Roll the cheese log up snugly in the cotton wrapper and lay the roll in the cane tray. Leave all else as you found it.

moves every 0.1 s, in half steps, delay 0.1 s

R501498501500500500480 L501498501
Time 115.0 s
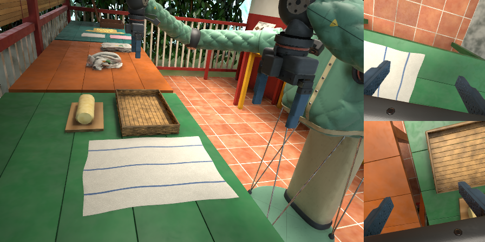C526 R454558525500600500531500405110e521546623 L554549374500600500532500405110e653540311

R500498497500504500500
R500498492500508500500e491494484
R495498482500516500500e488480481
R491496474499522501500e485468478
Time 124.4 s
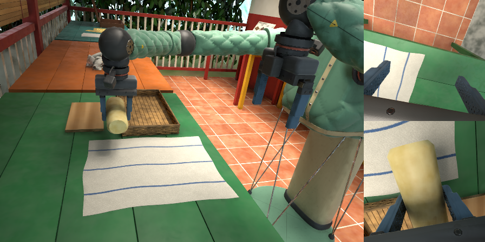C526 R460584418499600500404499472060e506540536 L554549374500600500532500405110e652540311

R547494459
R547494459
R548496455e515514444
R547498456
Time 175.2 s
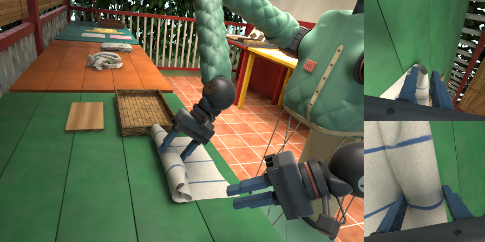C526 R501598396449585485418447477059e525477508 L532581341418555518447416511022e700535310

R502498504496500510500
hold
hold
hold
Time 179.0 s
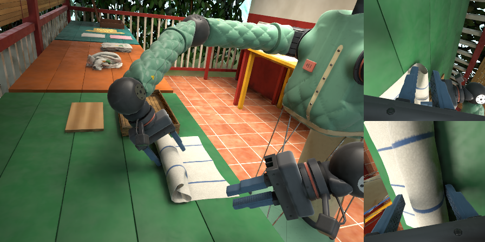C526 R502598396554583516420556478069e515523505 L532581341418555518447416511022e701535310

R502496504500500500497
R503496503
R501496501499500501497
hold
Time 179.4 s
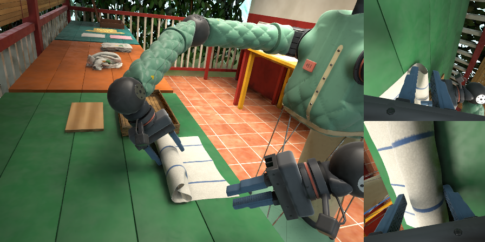C526 R502598396554583516421556478063e515523505 L532581341418555518447416511022e701535310

R502496504500500500497
hold
R500498503500500500497
hold
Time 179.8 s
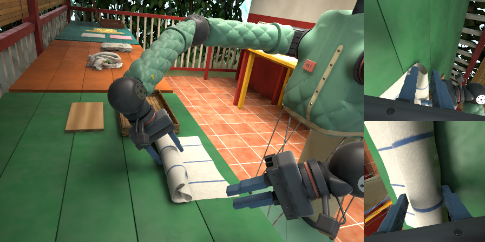C526 R502597396554583516420556478057e515523505 L532581341418555518447416511022e701535310

R503496503500500500497
R503496503
R503496503500500500497
hold
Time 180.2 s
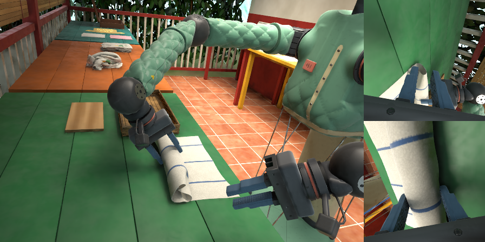C526 R502598396554583516420556478051e515523505 L532581341418555518447416511022e701535310

R502496504500500500497
hold
R501496501500500500497
R501496501500500500497
hold
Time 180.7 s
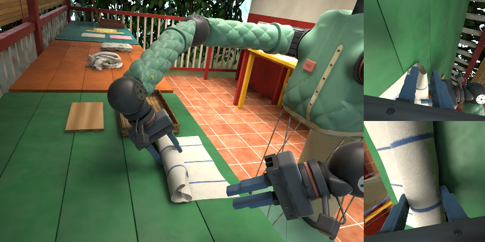C526 R502598396554583516420556478050e515523504 L532581341418555518447416511022e701535310

R502496504500500500497
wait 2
R503496503498500506500
R503496503495500514500
R504496504491500522497
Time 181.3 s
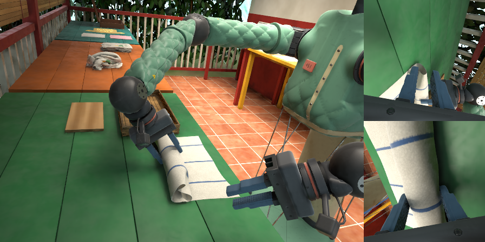C526 R502598396551585515419553477050e515522505 L532581341418555518447416511022e701535310

R506494505492500527497
R507496504491500532500
R507496504489500533500
R506496505488500535500
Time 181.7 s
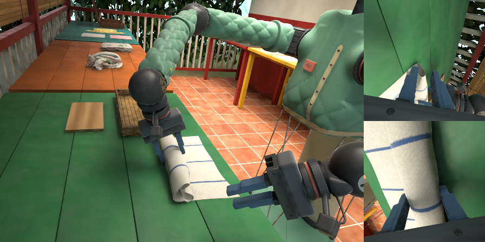C526 R503598396532594510409533474050e513513511 L532581341418555518447416511022e701535310

R506498505488500535500
R504496504489500536500e510452498
R506496502489500536500
R506498502491500535500
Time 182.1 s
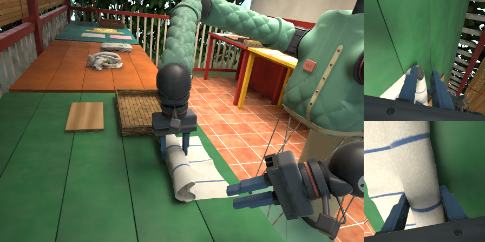C526 R504597397506600502404506472050e514501515 L532581341418555518447416511022e701535310

R504498504491500535500
R504498504489500533500
R506496502488500535500
R506496502489500536500
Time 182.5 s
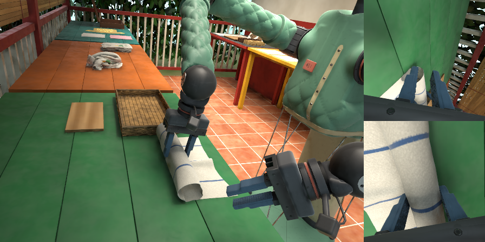C526 R505598397480598494406479473050e517489515 L532581341418555518447416511022e700535310

R506496502491500535500e532458461
R506496505491500535500
R506496505489500533500
R506494505491500532500
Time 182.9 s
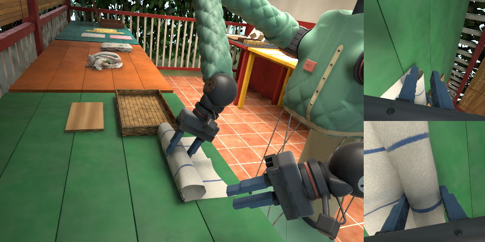C526 R506598397458590488414456475050e524477510 L532581341418555518447416511022e700535310

R506494505490500529500e512504471
R504494504493500523500e498522482
R504496504495500517500e492530488
R503494503496500510500
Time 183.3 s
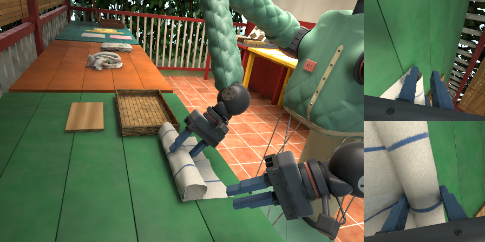C526 R507598398439577482426436479050e527475506 L532581341418555518447416511022e700535310

hold
hold
hold
hold
R503496503500500500514
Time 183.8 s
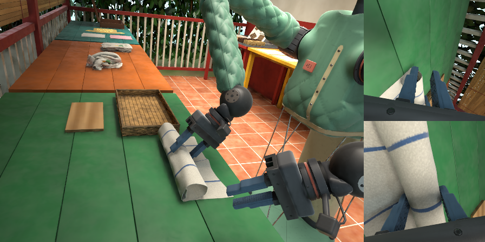C526 R508598398437575481428434479050e526476506 L532581341418555518447416511022e700535310

R503496503500500500516
R506494502501500496500
R509494505502500491514
R510488506506500484500
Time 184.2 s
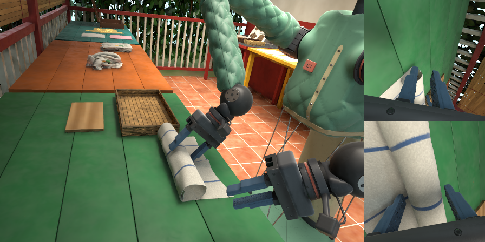C526 R508597398438577482426436479076e526476506 L532581341418555518447416511022e700535310

R513486506508500475512
R512480505509500468500
R512484505509500465503
R509484505509500463500
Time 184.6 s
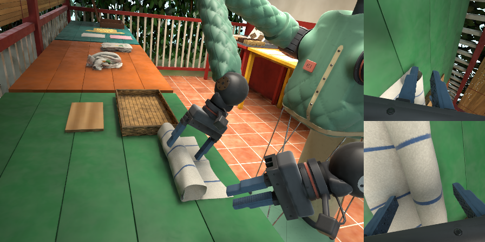C526 R510594398454588487416452475095e524476511 L532581341418555518447416511022e700535310

R507488504511500464500
R503490503511500464500
R501494501511500464500
R496496502511500464500
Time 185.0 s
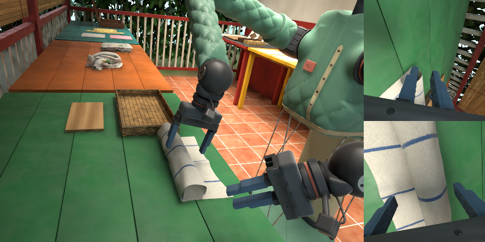C526 R511592399479598494406479473095e519483517 L532581341418555518446416511022e700535310

R496496502511500464500
R496498502511500464500
R496498502509500465500
R497498500508500467500
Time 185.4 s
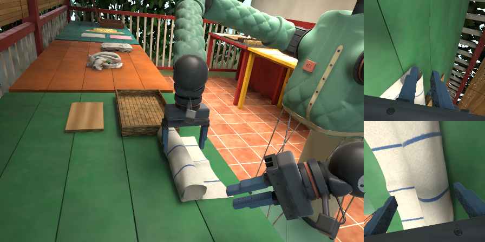C526 R510592398506600502404507472095e514495518 L532581341418555518446416511022e700535310

R499498501509500468500
R499500501508500475500
R499500501506500481500
hold
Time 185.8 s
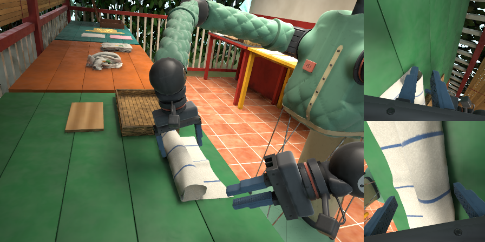C526 R509593398527596508408528473095e513506516 L532581341418555518446416511022e701535310

hold
R501496501500500500500
hold
hold
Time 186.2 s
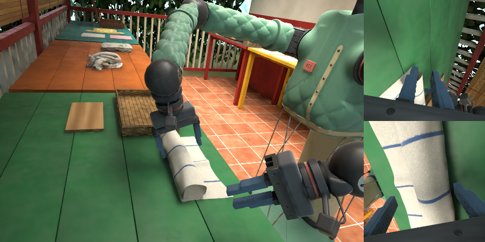C526 R509593398530595509409531474095e513508515 L532581341418555518447416511022e701535310

R496498502502502491497
R493500502505502483500
R492504500507500477500e509546463
R494508500507500477497
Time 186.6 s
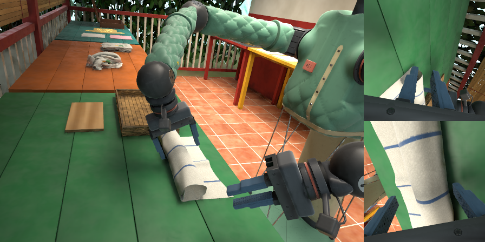C526 R508593398538592511412539475092e512511514 L532581341418555518446416511022e701535310

R497510500507500477500
R503512503506500478497
R504510504503500484500
R506510505502500489497
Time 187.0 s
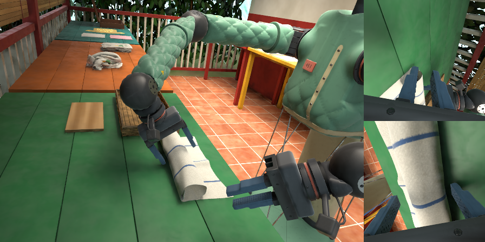C526 R507596397553584515419555477086e513519509 L532581341418555518446416511022e701535310

R504504504
R503502503501500499497
hold
R500498503500500500497
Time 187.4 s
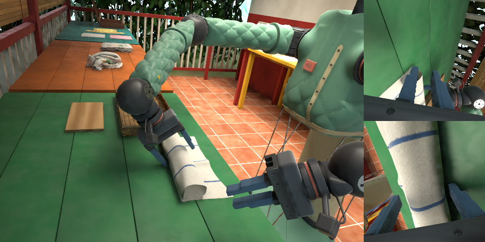C526 R508598398556582516421558478080e514523508 L532581341418555518447416511022e701535310

hold
R500498503500500500497
hold
R503496503500500500497
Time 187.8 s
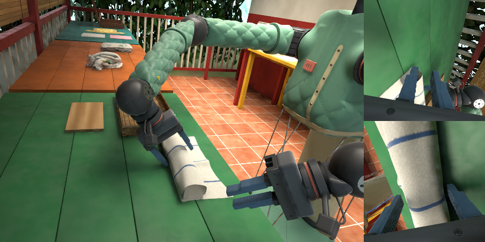C526 R508598398556581516422558478074e514523508 L532581341418555518446416511022e701535310

hold
R501496501500500500497
hold
R501498501500500500497
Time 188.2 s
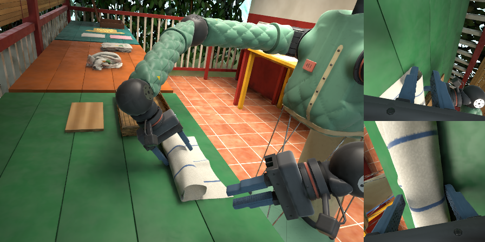C526 R508598398556581516422558478068e514523508 L532581341418555518447416511022e701535310

hold
R502496504499500501497
R502496504
R502496504500500500497
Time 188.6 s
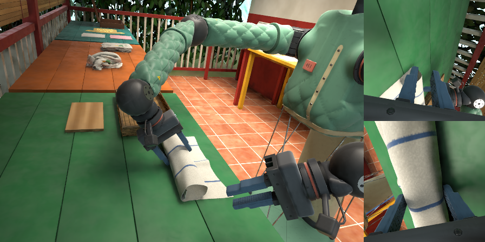C526 R508598398556582516421558478062e514523508 L532581341418555518447416511022e701535310

hold
R501498501500500500497
hold
R503498503500500500497
hold
